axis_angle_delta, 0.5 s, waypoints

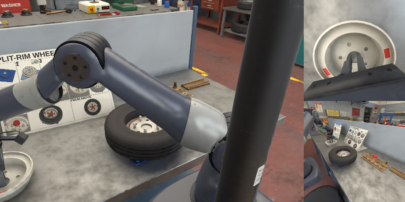R 475 460 12, 0 0 -100, -100 4 0, 17. Base. Camera -207 404 573, 73 -49 -48, -55 -83 2

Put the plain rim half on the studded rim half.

position: -0.1 -1.5 5.5; rotation: 0.28 -0.06 -0.96 0.5; gripper: 2.6
base: 0.0 0.0 0.0
